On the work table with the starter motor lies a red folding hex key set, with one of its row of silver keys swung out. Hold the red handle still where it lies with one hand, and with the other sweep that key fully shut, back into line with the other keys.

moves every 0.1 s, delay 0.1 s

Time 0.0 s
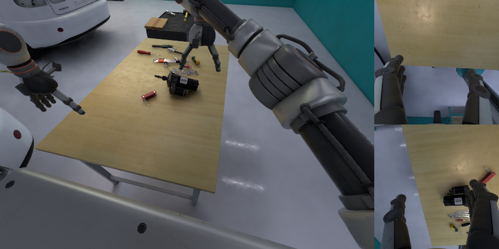C552 R513577388500600500403500524126t500425645i523574647m500574647r477574647e550543314 L383595345500600500597500476126t500576645i523426647m500426647r477426647e353518270

hold
B500503499
B500511496
B500521493
B499532490
B498541487
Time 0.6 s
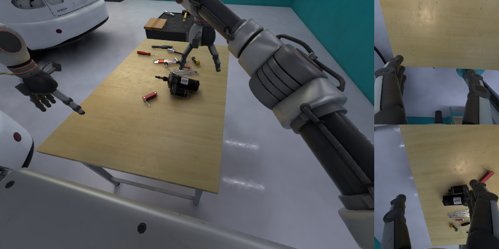C552 R513577388500600500403500524126t500425645i523574647m500574647r477574647e549543314 L383595345500600500597500476126t500576645i523426647m500426647r477426647e353518270

B498549484
B498555481
B496561479
B494564479
B494566478
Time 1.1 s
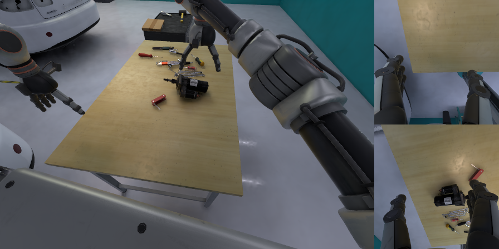C552 R513577388500600500403500524126t500425645i523574647m500574647r477574647e549543314 L383595345500600500597500476126t500576645i523426647m500426647r477426647e353518270

B493565478
B492563479
B492560480
B491555481
B491548484
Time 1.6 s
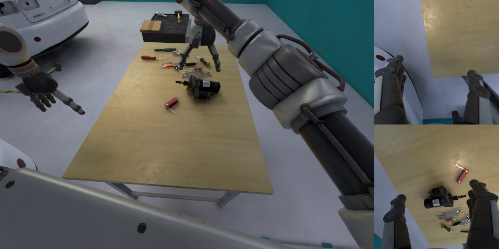C552 R513577388500600500403500524126t500425645i523574647m500574647r477574647e550543314 L383595345500600500597500476126t500576645i523426647m500426647r477426647e354518270

B492540487
B494531489
B496521492
B497511496
hold
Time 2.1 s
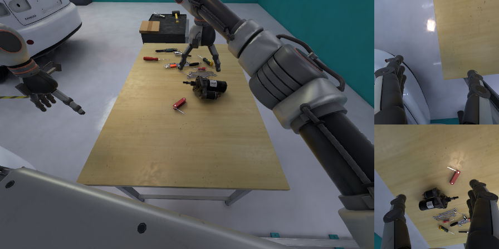C552 R513577388500600500403500524126t500425645i523574647m500574647r477574647e550543313 L384595345500600500597500476126t500576645i523426647m500426647r477426647e354518270

hold
hold
hold
hold
hold
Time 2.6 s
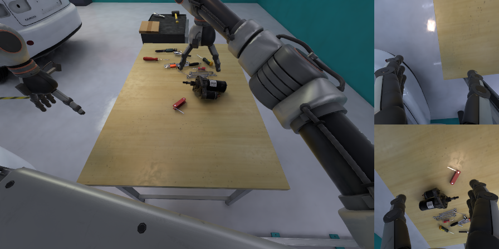C552 R513577388500600500403500524126t500425645i523574647m500574647r477574647e550543314 L383595345500600500597500476126t500576645i523426647m500426647r477426647e354518270

hold
hold
hold
hold
Rt500496497i500498500m500498500r500498500
Rt500508503i500485505m500485505r500485505
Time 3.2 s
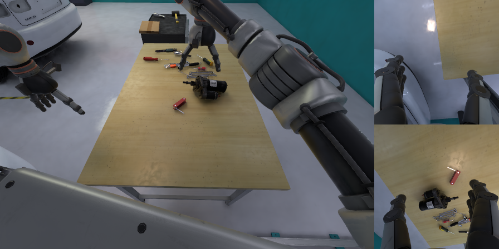C552 R513577388500600500403500524126t500424645i523573647m500573647r477573647e550543314 L383595345500600500597500476126t500576645i523426647m500426647r477426647e354518270

Rt500525508i500484505m500484505r500484505
Rt500525508i500484504m500484504r500484504
Rt500528506i500484503m500487503r500484503
Rt500532501i500484502m500490501r500484502
Rt500532499i500484501m500491500r500484501
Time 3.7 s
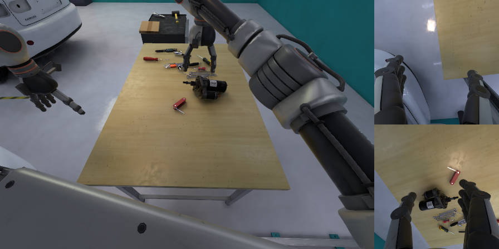C552 R513577388500600500403500524081t500454653i523550653m500553652r477550653e550543314 L383595345500600500597500476126t500576645i523426647m500426647r477426647e354518270

Rt500532496i500484501m500494500r500484501
Rt500531492i500484499m500494499r500484499
Rt500530490i500484499m500494500r500484499
Rt500528487i500484498m500495499r500484498
Rt500526484i500484497m500495499r500484497
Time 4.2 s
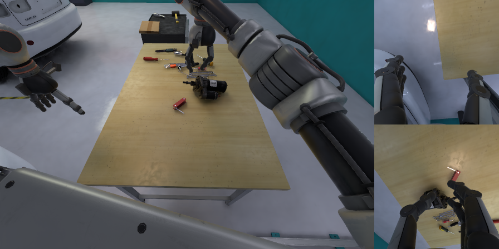C552 R513577388500600500403500524028t500497644i523527652m500543652r477527652e550543314 L383595345500600500597500476126t500576645i523426647m500426647r477426647e354518270

Rt500524482i500484497m500496499r500484497 L501500501501500499500
R499504500501497501500t500520481i500485496m500496499r500485496 L507502503505498497500
R497508500503492501500t500515482i500485495m500496499r500485495e516509503 L514505506510495493500
R496514500506487501500t500510483i500485494m500496498r500485494e528511504 L524505511516492488500
R493519499508483502500t500505485i500486493m500496498r500486493e533512504 L533505515521489483500
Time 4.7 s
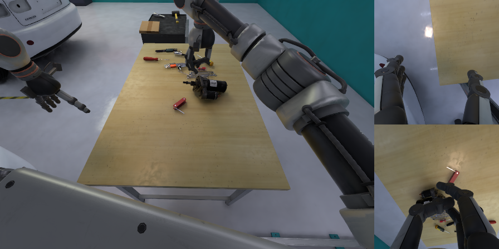C552 R512580388499600505401498512000t500525617i523504646m500536650r477504646e556546315 L390597348510598515598493483126t500576645i523426647m500426647r477426647e352520266

R492523499509481503500t500501495i500486493m500496498r500486493e531518503 L541503517522487480500
R492523500509480502500t500499497i500487492m500495498r500487492 L546501518520485479500
R492523500510480501500t500499497i500489492r500489492 L549502519516484479500
R492523500511480501500m500497499 L552503519511485480500
R491522500512480500500t500500496i500495494r500495494 L553506520505487483500
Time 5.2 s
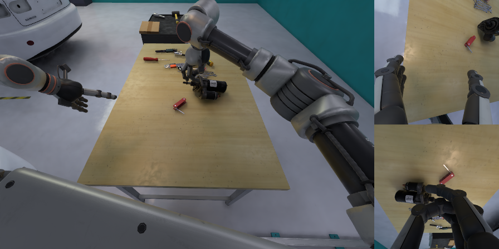C552 R507593388492597522403497474000t500526609i523486635m500531647r477486635e570558316 L415598360533580551592460503126t500576645i523426647m500426647r477426647e350526266

R491521501513481500500t500500496i500496495r500496495 L552510521501488486500
R491521501513481499500t500500495i500497495r500497495e515524496 L550513525498488488500
R492521500513481498500t500500495i500497495r500497495 L549514528496489490500
R491521500513482497500i500498495r500498495 L548516531494489492500e528600552
R492521500513482496500i500498495r500498495 L549518532492489494500
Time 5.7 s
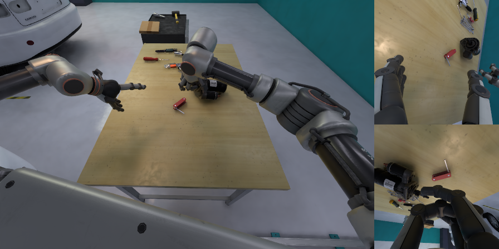C552 R502604388484590541419511442000t500526603i523482628m500530647r477482628e578569313 L443605374538574555578442524126t500576645i523426647m500426647r477426647e356568291

R493521500514482496500t500501500i500498495r500498495 L550520532490490496500
R493521500514483495500t500501501i500498495r500498495 L549523533488490497500
R492521499514483494500t500501502i500498495r500498495 L547525533486491499500
R492521499514483493500i500498495r500498495 L545527532484491502500
R493521499514483492500t500500499i500499495r500499495 L544530532481490505500
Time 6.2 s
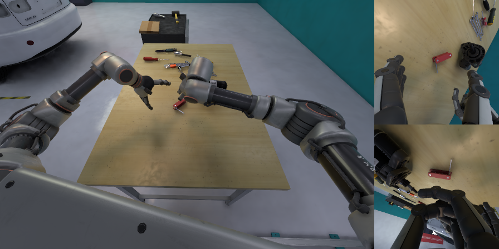C552 R497615388477579556444537425000t500527604i523479620m500530647r477479620e583577311 L468618392533585541568448551126t500576645i523426647m500426647r477426647e387593319

R493522499514483492500i500499495r500499495 L543531531479490507500
R494523499514484491500i500499495r500499495 L538528526478492510500
R494523498514485490500t500499499i500499495r500499495 L532525521477495512500
R494522498511488492500i500500495r500500495 L523518515480498511500
R495520498508493496500t500500501i500500495r500500495 L515511510485500510500
